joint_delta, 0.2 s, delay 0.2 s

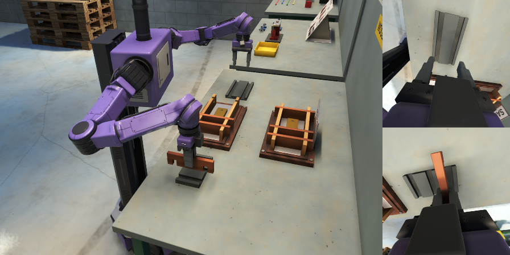R joints 133 115 56 130 -51 -132 78, 324 -440 83, 1 0 -100, -18 -98 0, 18. L joints 66 60 132 112 -33 -149 -173, 461 282 162, 0 0 -100, 98 -17 0, 60. Torso joints 725. Base. Camera 498 -1256 765, -17 82 -55, 98 18 -3

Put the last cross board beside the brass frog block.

R485279513553566623666482 B500500500
